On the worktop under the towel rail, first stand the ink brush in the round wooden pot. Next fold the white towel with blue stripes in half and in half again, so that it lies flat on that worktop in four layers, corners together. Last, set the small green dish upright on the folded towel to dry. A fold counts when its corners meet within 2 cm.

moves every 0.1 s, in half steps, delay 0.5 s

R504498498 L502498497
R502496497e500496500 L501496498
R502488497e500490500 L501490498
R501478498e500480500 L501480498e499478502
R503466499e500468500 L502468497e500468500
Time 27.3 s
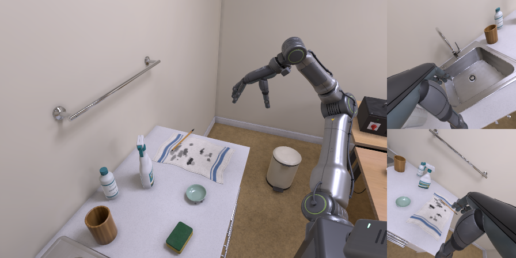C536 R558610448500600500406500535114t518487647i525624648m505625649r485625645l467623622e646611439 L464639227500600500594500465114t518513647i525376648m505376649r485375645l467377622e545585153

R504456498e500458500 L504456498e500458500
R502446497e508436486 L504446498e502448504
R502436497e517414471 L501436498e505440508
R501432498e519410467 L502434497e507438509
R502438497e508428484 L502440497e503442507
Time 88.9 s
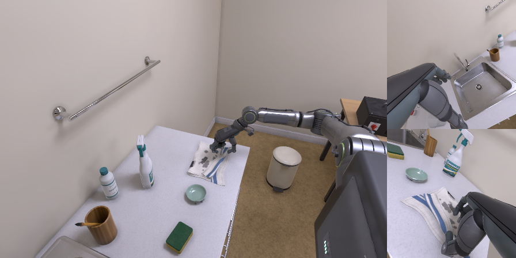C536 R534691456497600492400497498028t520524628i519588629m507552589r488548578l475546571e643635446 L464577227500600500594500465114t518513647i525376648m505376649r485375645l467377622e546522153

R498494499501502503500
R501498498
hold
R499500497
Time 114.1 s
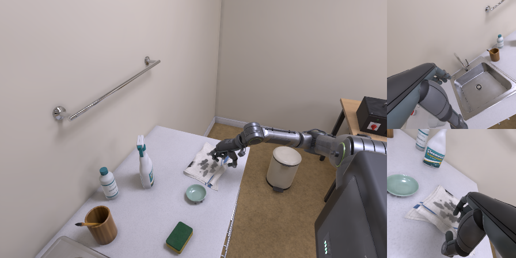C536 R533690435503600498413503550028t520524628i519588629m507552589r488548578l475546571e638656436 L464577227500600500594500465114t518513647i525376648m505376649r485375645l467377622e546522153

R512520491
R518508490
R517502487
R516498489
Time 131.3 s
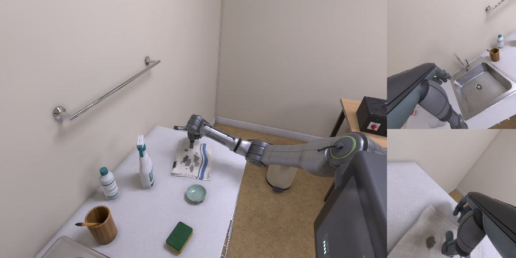C536 R494702489495600500509500600028t519524628i519588630m507552588r488548579l475547571e573665427 L463577227500600500594500465114t518513647i525376648m505376649r485375645l467377622e546523152

Rt500499501
hold
Rt500501501i500498500
Rt501504501i501495500
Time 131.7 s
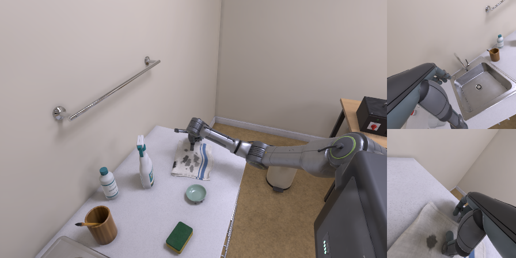C536 R495706489495600501510500600027t519524627i519588629m507552588r488548579l475547571e573666426 L463577227500600500594500465114t518513647i525376648m505376649r485375645l467377622e546522152

Rt501505500
Ri501495500
Rt501503500i501495500
R503502499i500495500
Rt500502501i500495500
Rt500503501i500495500
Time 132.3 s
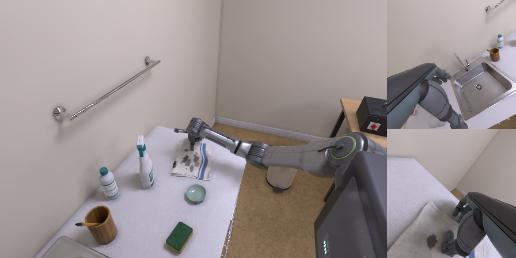C536 R495706489495600500510500600024t519526628i520584629m507552588r488548579l475547571e573666426 L463577226500600500594500465114t518513647i525376648m505376649r485375645l467377622e546522152

Rt500503501i500495500
Rt501504500i501495500
Ri501495500
Rt501503501i501495500
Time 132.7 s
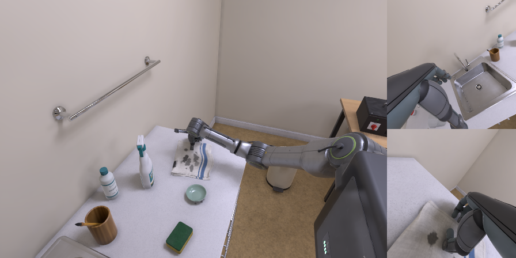C536 R495706489495600500510500600017t520530627i521578629m508552588r488548579l475547571e573666426 L463577227500600500594500465114t518513647i525376648m505376649r485375645l467377622e546522152

Rt500503501i500495500
Rt500503501i500495500
Rt500504501i501495500
Rt500504500i501494499
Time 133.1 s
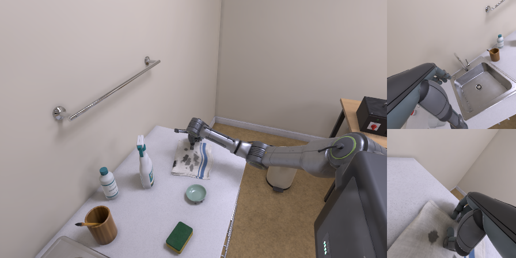C536 R495706489495600501510500600010t520534627i521573630m508552588r488548579l475547571e573666426 L463577226500600500594500465114t518513647i525376648m505376649r485375645l467377622e546522153

Rt500504500i501494499
Rt500504500i500494499
Rt500504500i500495499
Rt500504501i500495499
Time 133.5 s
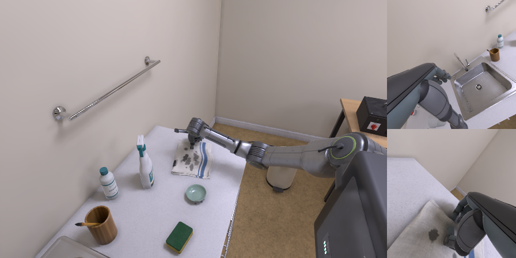C536 R495706489495600501510500600005t521537628i522569630m508552588r488548579l475547571e573666426 L463577226500600500594500465114t518513647i525376648m505376649r485375645l467377622e546522153

Rt500504500i501495498
Rt501504500i501495498
Rt501501499i501497498
Rt501505498i501494496m500500497r500500497l500500498
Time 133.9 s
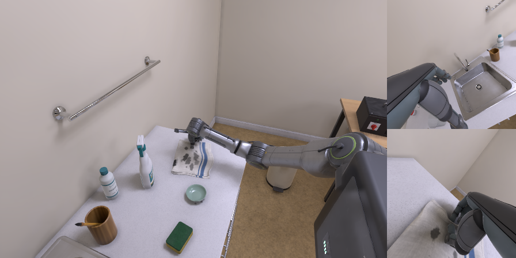C536 R495706489495600501510500600000t520541627i522564630m508552588r488548579l475547571e573666426 L463577227500600500594500465114t518513647i525376648m505376649r485375645l467377622e546522153

Rt502508496i502490494m500500496r500500496l500500497
Rt501509496l501500497
Rm500500496r500500496l501501497
Rm500500496l501501497
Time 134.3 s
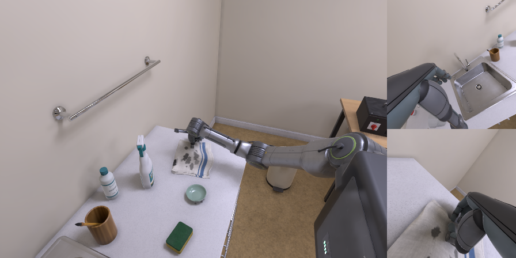C536 R495706489495600501510500600000t520544627i523562630m508552588r488548579l475547571e573666426 L463577227500600500594500465114t518513647i525376648m505376649r485375645l467377622e546522153

Rm500500496r500500497
Rm500500496r500501497l500500497
Rm500500496r500501497
Rr500501497l500501497
Rm500501497r500501497
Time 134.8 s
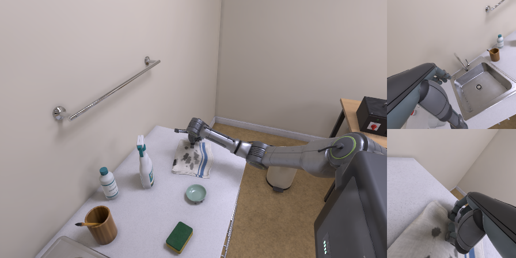C536 R495706489495600501510500600000t521544627i525561630m508552583r488548574l475548566e573666426 L463577227500600500594500465114t518513647i525376648m505376649r485375645l467377622e546522153

Rl500501498
R502498497m500501498r499501498l500501499
R503490495502500501500m500501499r499502499l500501499
R502474492506500501500r499502499
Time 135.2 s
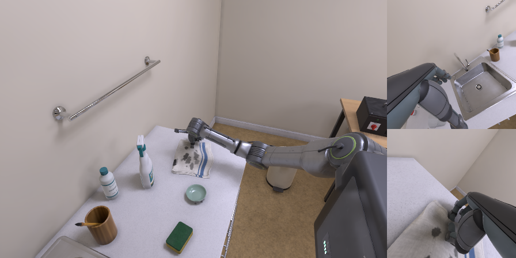C536 R495706489495600501510500600000t521544627i525561630m508552578r489549570l475548563e573666426 L463577227500600500594500465114t518513647i525376648m505376649r485375645l467377622e546522153

R503456488512500500500
R501436479514500499500r500501499
R501424468516498500500
R500416458518498501500
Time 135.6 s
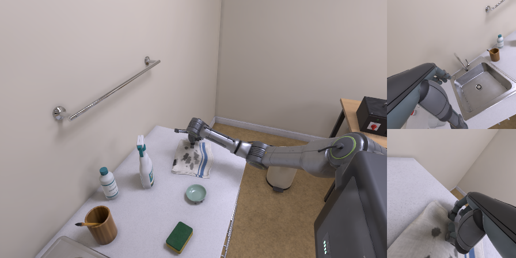C536 R495706489495600501510500600000t521544627i525561630m508553575r488549567l474549561e573666426 L463577227500600500594500465114t518513647i525376648m505376649r485375645l467377622e546522153

R500416446520498502500
R498420436520496502500
R498430429520496502500
R499444434517496503500
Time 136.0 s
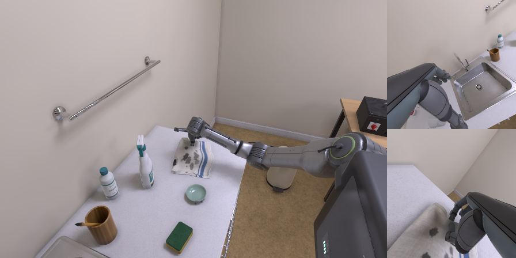C536 R495698487495600507510493599000t521545627i525561630m508554575r488551567l474550561e574667426 L463577227500600500594500465114t518513647i525376648m505376649r485375645l467377622e546522152

R500462446512498503500
R502478466506498501500
R500490484
hold
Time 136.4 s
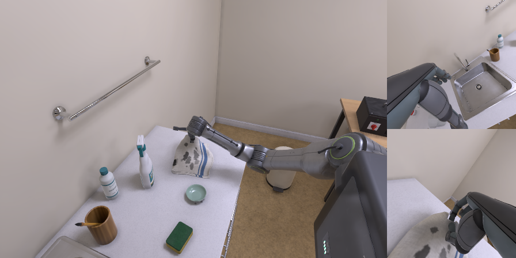C536 R495684478492598519508481598000t520545627i525561630m508554575r488551567l474550560e574670423 L463577227500600500594500465114t518513647i525376648m505376649r485375645l467377622e546522153

hold
hold
hold
hold
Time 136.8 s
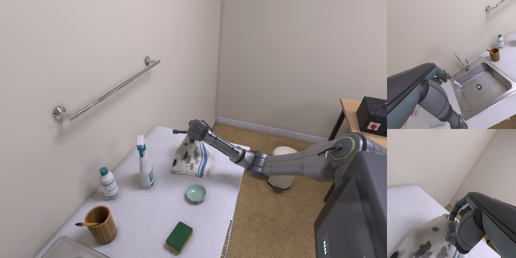C536 R494677470490596526507474596000t520545627i525561630m508554575r488551567l474550560e573674418 L463577226500600500594500465114t518513647i525376648m505376649r485375645l467377622e546522153

R504502509
R504508521496502500500
R504522540492502498500
R505532554488504497500
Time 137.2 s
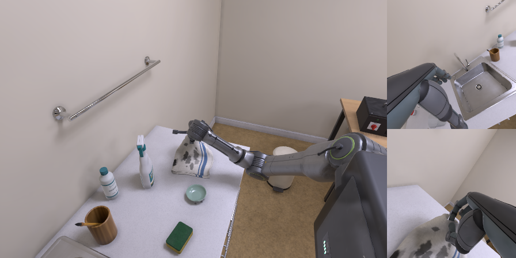C536 R494677470491596526506475597000t520545627i525561630m508554575r488551567l474550560e572674417 L463577227500600500594500465114t518513647i525376648m505376649r485375645l467377622e546522152

R506546564486504496500
R507554562483504497500
R505560554482502499500
R504558544481502500500
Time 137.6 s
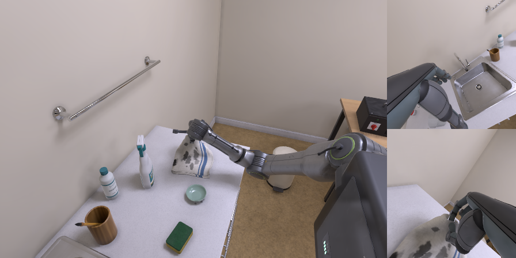C536 R494678471491596525507475597000t520545627i525561630m508554575r488551567l474550560e573674418 L463577226500600500594500465114t518513647i525376648m505376649r485375645l467377622e546522152

R505554535480504502500
R504550528478504501500
R504546521478504501500
R503540518480502502500
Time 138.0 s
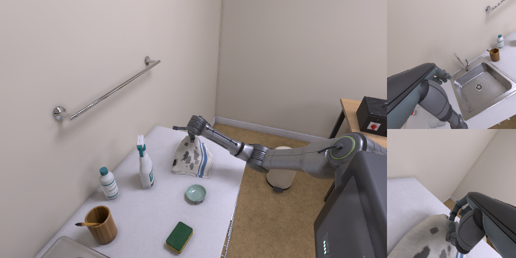C536 R495687482494599516509485598000t520545627i525561630m508554575r488551567l474550560e574669424 L463577227500600500594500465114t518513647i525376648m505376649r485375645l467377622e546523152

R502530513485502502500
R502520508
R501508503495500501500
R503502499
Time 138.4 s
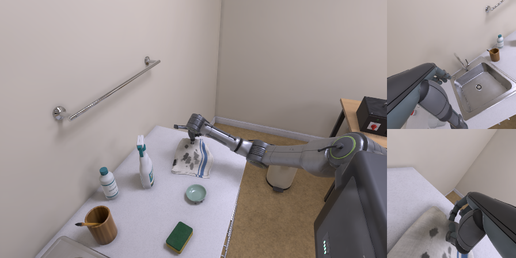C536 R495697488495600503511498599000t520545627i525561630m508554575r488551567l474550560e574665427 L463577227500600500594500465114t518513647i525376648m505376649r485375645l467377622e546523152

R503498499500500500500
hold
hold
hold
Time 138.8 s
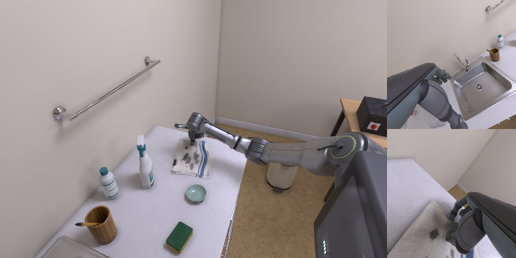C536 R495703490494600494512506599000t520545627i525561630m508554575r488551567l474550560e573663429 L463577227500600500594500465114t518513647i525376648m505376649r485375645l467377622e546523152

Rt502507497i499492495
Rt501498500i498502498m500499505r500499502l501499502
Rt500487502i497519500m500498510r500497508l501497507
Rt500480501i496527501m500499511r500498507l501498506
Ri497522501m500500504r500499505l500499504
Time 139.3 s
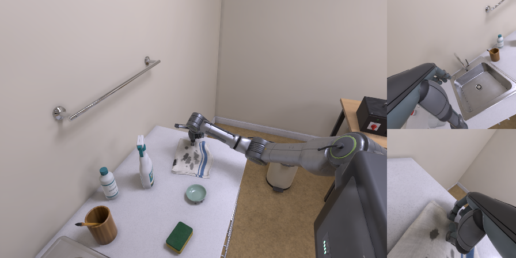C536 R495703490494600494512507599000t520545627i525561630m508554575r488551567l474550560e573663429 L463577227500600500594500465114t518513647i525376648m505376649r485375645l467377622e546523152

Rt500490500m500500505r500500502l500500502
Rr500500502l500500502
Rr500500502l500500502
Rr500500502l500500502
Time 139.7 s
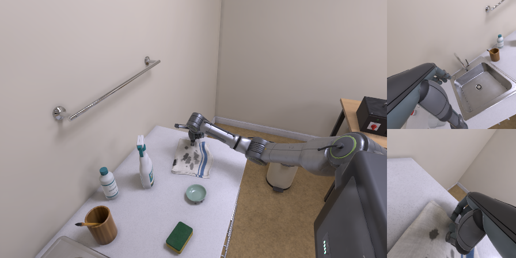C536 R495703490494600494512507599000t520542627i523565629m508552580r488550569l475548563e573663429 L463577227500600500594500465114t518513647i525376648m505376649r485375645l467377622e546522152

R502496501r500500502
Rl501500501
R502494501r500499502l501499501
R502496501
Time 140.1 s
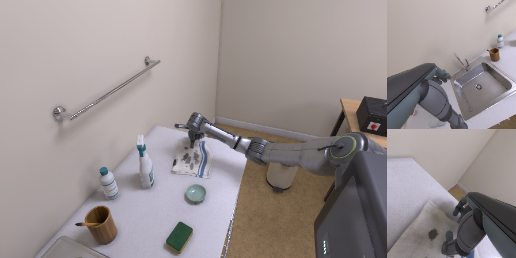C536 R495703490494600494512507599027t519524628i520587630m508552588r488549575l474547568e573663429 L463577227500600500594500465114t518513647i525376648m505376649r485375645l467377622e546522152

R503494502
hold
R502494504
R502492504
R502488504
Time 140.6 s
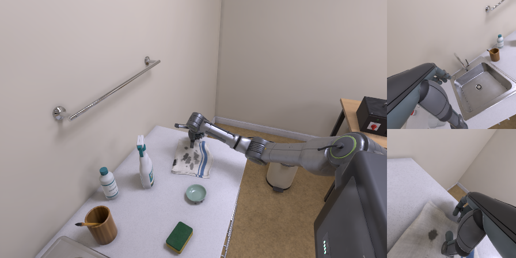C536 R495703490494600494512507599027t520524628i520587630m508552589r488548578l475547570e573663429 L463577227500600500594500465114t518513647i525376648m505376649r485375645l467377622e546522152

R504482505500502500500
R504476505
R503474507
R502478504500502500500
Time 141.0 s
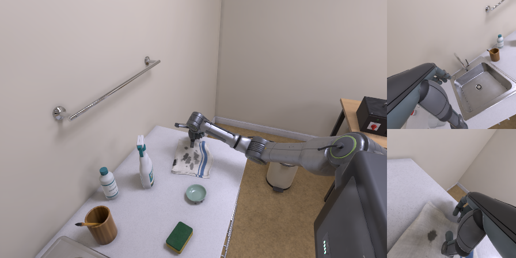C536 R495702490494600494512507599027t520524628i520587630m508552589r488548579l475546571e573662429 L463577227500600500594500465114t518513647i525376648m505376649r485375645l467377622e546522152

R501484503
R502490501
hold
hold
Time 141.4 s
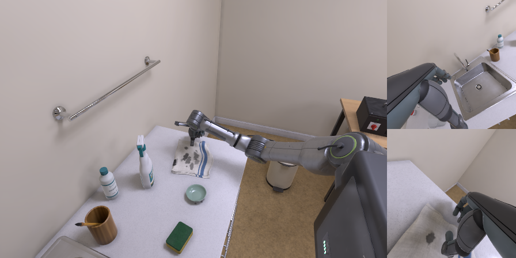C536 R496700492494600494512507599027t520524628i520587630m508552589r488548579l475546571e572661431 L463577227500600500594500465114t518513647i525376648m505376649r485375645l467377622e546522152

hold
R504494505
R507494511500498500500
R515496521502490501500
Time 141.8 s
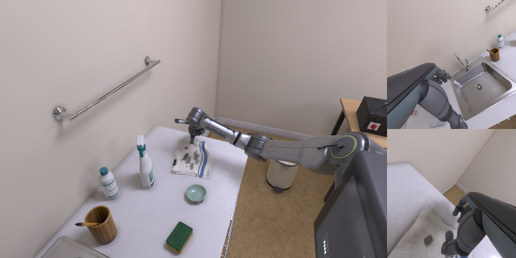C536 R496697492494600494513507599027t520524628i520587630m508552589r488548579l475546571e572659431 L463577227500600500594500465114t518513647i525376648m505376649r485375645l467377622e546523152

R522502529502478504500
R535512539504464505500
R544522547508452507500
R554528551514442508500
R559530549517436510500
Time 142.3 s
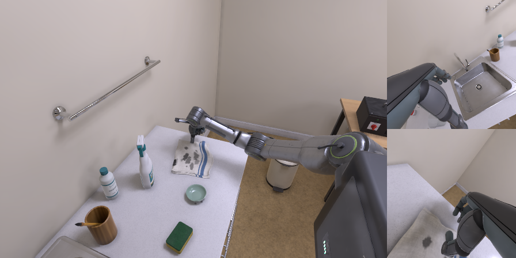C536 R496697494494600494512507599027t520524628i520587630m508552589r488548579l475546571e572659432 L463577227500600500594500465114t518513647i525376648m505376649r485375645l467377622e546523152

R564522545522432513500
R569512541527434514500
R571498538532436517500
R573486534536440517500
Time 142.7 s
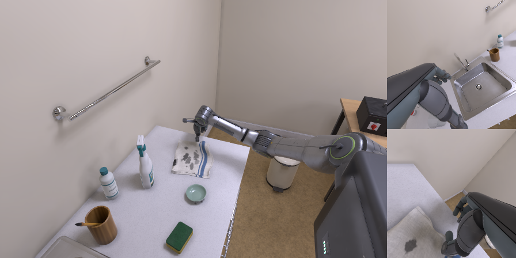C536 R502699501493600495490504599027t520524628i520587630m508552589r488548579l475546571e582658436 L463577227500600500593500465114t518513647i525376648m505376649r485375645l467377622e546523152

R568478531536448517500
R562474525533458515500
R547474519526470511500
R532480512518482509500
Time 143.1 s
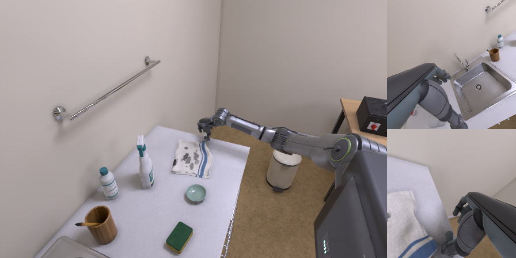C536 R512703510487599505452490587027t520524628i520587630m508552589r488548579l475546571e603657440 L464577227500600500594500465114t518513647i525376648m505376649r485375645l467377622e546523152

R518486506510490506500
hold
hold
hold
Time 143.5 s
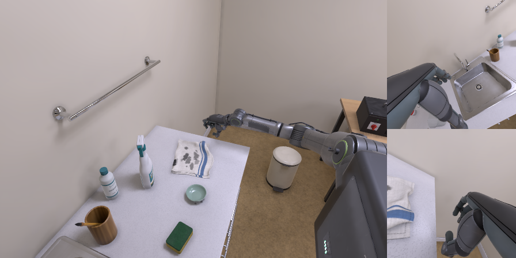C536 R522700516475595519430469565027t520524628i520587630m508552589r488548579l475546571e624652442 L464577227500600500594500465114t518513647i525376648m505376649r485375645l467377622e546522153

hold
hold
R500498496
R501498494
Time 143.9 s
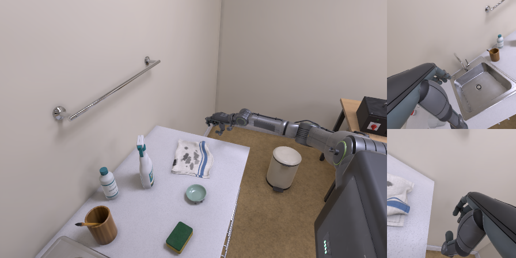C536 R525698518471593523428462558027t520524628i520587630m508552589r488548579l475546571e630649443 L464577227500600500594500465114t518513647i525376648m505376649r485375645l467377622e546522153

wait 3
R498492496497502498500
R494488494492508498500
R482494487478518494500
R471506478464530490500
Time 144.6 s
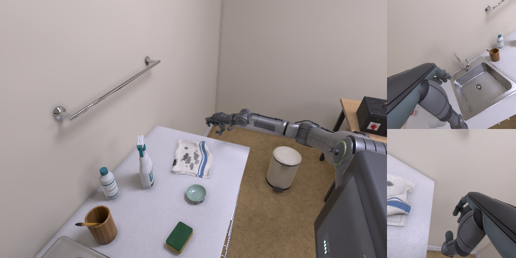C536 R525698517471593523428462558027t520524628i520587630m508552589r488548579l475546571e630649443 L464577227500600500594500465114t518513647i525376648m505376649r485375645l467377622e546522153

R461516468453542486500
R458518461447552483500
R459510455448558478500
R461500449451560477500
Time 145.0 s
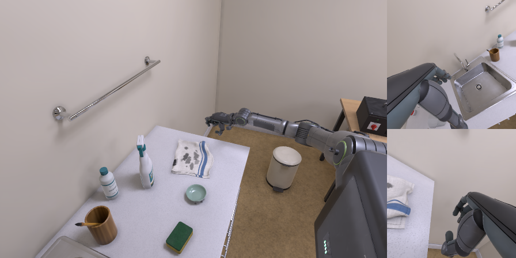C536 R525697517472594521429465561027t520524628i520587630m508552589r488548579l475546571e630649443 L464577227500600500594500465114t518513647i525376648m505376649r485375645l467377622e546522153

R464488444456562476500
R465482437459562475500
R470480438467558478500
R475488441473548479500
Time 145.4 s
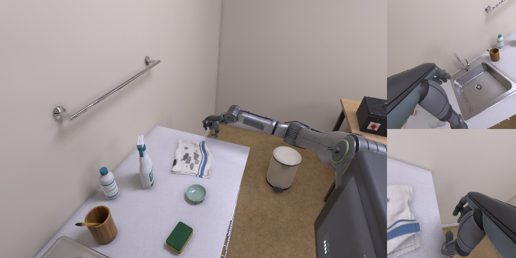C536 R519701511483598499446491584027t520524628i520587630m508552589r488548579l475546571e618651444 L463577227500600500594500465114t518513647i525376648m505376649r485375645l467377622e546522153

R484506449483530485500
R492520458492514490500
R497526466
R500518469
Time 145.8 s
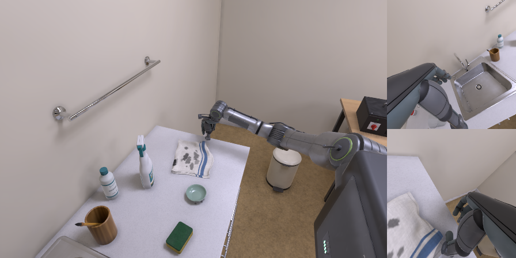C536 R513700500491597477481521596027t520524628i520587630m508552589r488548579l475546571e599653443 L464577227500600500594500465114t518513647i525376648m505376649r485375645l467377622e546522153

R499508471500500500500
R500500472
R498496476
R497492477
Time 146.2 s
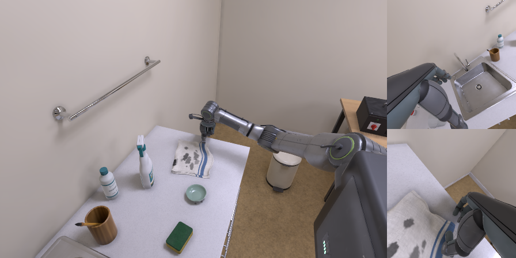C536 R510701491494595469501531595027t520524628i520587630m508552589r488548579l475546571e588654440 L463577227500600500594500465114t518513647i525376648m505376649r485375645l467377622e546522152

R499490478
R501488479
R500488481
R500486481
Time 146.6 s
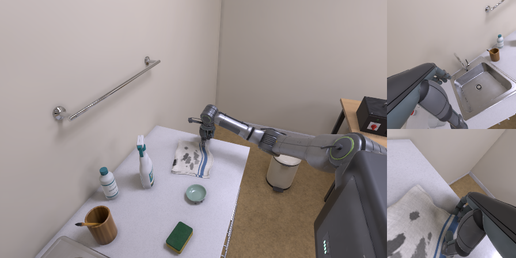C536 R510703487494595470501531595027t520524628i520587630m508552589r488548579l475546571e589658438 L464577227500600500594500465114t518513647i525376648m505376649r485375645l467377622e546522152

R501484482
R501482482
R503486488
R502488489
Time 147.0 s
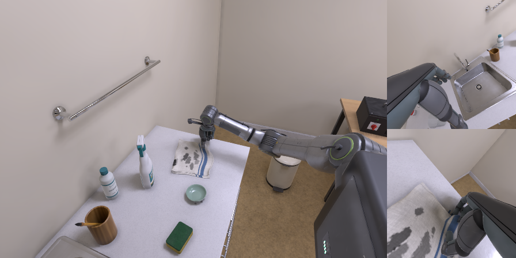C536 R509702483494595470501530595027t520524628i520587630m508552589r488548579l475546571e589659437 L463577227500600500594500465114t518513647i525376648m505376649r485375645l467377622e546522153

hold
hold
hold
hold
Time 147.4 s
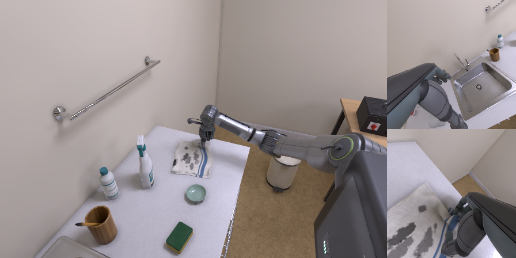C536 R509699480494595470501530595027t520524628i520587630m508552589r488548579l475546571e590659437 L463577227500600500594500465114t518513647i525376648m505376649r485375645l467377622e546522153

hold
hold
R503498499
hold
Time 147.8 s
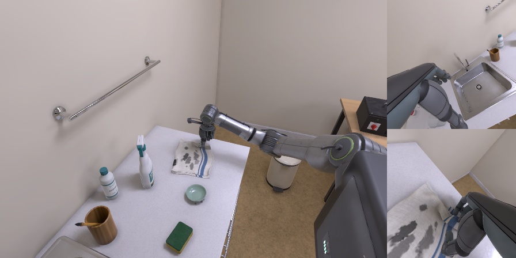C536 R509698479494595469501531595027t520524628i520587630m508552589r488548579l475546571e590659437 L463577227500600500594500465114t518513647i525376648m505376649r485375645l467377622e546522153

hold
hold
R502496504
R503496507
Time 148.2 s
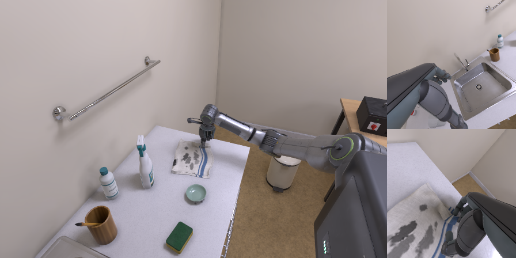C536 R509698479494595469501531595027t520524628i520587630m508552589r488548579l475546571e590659437 L463577227500600500594500465114t518513647i525376648m505376649r485375645l467377622e546522152

R503494514
R505494519
R506494525
R507496527
R509498531
R508498533504500500500
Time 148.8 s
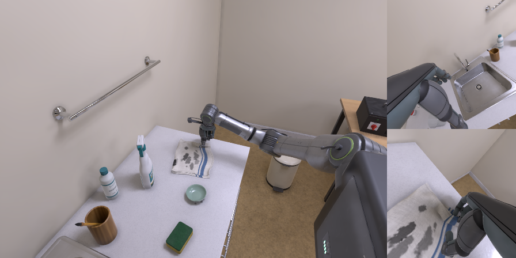C536 R509698480494595469501531595027t520524628i520587630m508552589r488548579l475546571e590659438 L463577227500600500594500465114t518513647i525376648m505376649r485375645l467377622e546522152

R511494532512504500500
R512490526519506500500
R516484516529508499500
R519480507533508499500
